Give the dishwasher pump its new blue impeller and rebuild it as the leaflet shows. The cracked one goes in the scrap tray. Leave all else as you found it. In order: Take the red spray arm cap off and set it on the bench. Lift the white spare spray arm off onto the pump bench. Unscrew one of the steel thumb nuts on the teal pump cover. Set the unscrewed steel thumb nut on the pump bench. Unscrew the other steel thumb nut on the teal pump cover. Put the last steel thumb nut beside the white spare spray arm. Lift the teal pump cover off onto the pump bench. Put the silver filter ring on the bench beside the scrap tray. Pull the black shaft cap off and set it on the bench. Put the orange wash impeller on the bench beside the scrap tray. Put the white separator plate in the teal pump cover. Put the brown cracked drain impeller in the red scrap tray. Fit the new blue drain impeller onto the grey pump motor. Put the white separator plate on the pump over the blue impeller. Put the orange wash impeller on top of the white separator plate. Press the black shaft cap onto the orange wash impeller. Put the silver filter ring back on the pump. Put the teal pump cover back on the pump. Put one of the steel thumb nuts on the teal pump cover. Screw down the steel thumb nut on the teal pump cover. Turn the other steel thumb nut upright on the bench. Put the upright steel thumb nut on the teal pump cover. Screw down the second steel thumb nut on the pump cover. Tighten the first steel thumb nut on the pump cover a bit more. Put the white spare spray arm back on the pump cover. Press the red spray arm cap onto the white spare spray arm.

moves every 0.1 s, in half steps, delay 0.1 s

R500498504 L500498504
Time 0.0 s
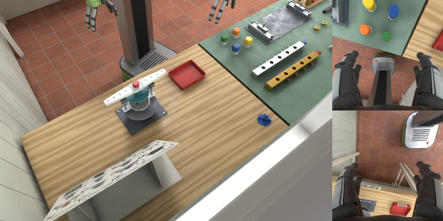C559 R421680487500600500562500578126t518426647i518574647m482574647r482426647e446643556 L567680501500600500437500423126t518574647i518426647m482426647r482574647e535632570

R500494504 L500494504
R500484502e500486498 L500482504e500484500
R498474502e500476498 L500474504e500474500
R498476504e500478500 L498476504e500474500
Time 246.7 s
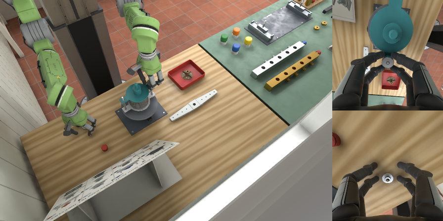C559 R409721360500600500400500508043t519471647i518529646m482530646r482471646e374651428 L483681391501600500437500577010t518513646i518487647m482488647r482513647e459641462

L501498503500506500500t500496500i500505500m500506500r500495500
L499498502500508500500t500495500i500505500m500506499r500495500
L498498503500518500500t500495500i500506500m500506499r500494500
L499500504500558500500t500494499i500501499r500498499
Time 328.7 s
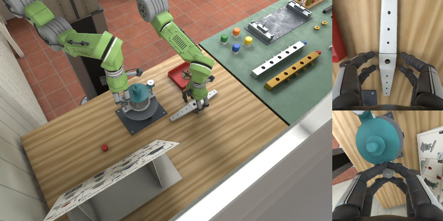C559 R455681373500600500528500404000t520494646i518505646m482509645r482496646e398643418 L528720392499600499557500418056t518536647i518464647m482464647r482536647e484637451

Rt499486500i500515501m500511502r500484501
R496494499i500518502m500512502r500483502
R494492501t499494501i500516502m500507501r500484502
R498478503500496500500i500506501r500493501
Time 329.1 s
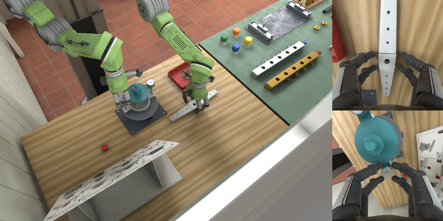C559 R455680372500600500528500404024t519481646i518521646m482520646r482479646e398643418 L528720391499600499557500418056t518536647i518464647m482464647r482536647e484637451

R499448504500490500500i500500501r500499500
R504436508500464500500i500497500r500503500e506432499
R511442512500426500500m500499500e504418505
R516460516500400500500e507434505
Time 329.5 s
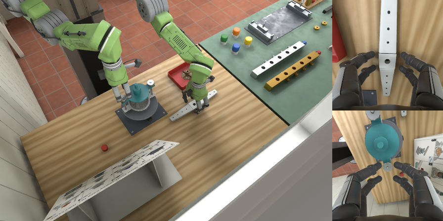C559 R456669374500600500554500416025t518480647i518521647m482521646r482479647e398631418 L528720392499600499557500418056t518536647i518464647m482464647r482536647e484637451

R516474516500390500500
R517484514500388500500
R520488514500390500500
R519492515500390500500
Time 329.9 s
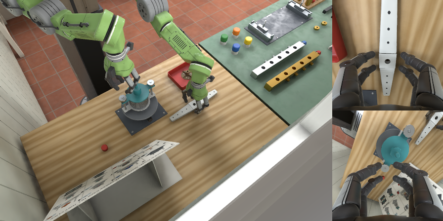C559 R461665376500600500598500481024t518480647i518520647m482520646r482480647e399623419 L528720392499600499557500418056t518536647i518464647m482464647r482536647e484637451

R517496517500390500500
R517496514500390500500
R519496515500388500500
R519498515500388500500
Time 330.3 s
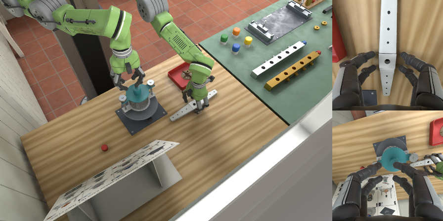C559 R465665379499600500581500558024t518480647i518520647m482520646r482480647e401619420 L528720392499600499557500418056t518536647i518464647m482464647r482536647e484637451

R517500514500390500500
R516498516500390500500e512494501
R516498516498390499500e512498501
R516498516501388498500e512498501
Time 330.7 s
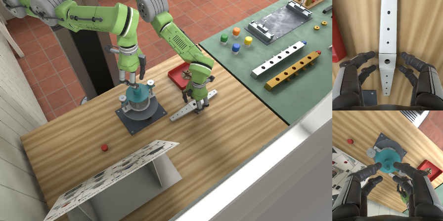C559 R470665382499600499514501599024t518480647i518520647m482520646r482480647e403617421 L529720392499600499557500418056t518536647i518464647m482464647r482536647e484638451

R519498515501388498500e516498499
R519498515500390500500e514496500
R516500516500390500500e513492502
R516498516500390500500e513494502
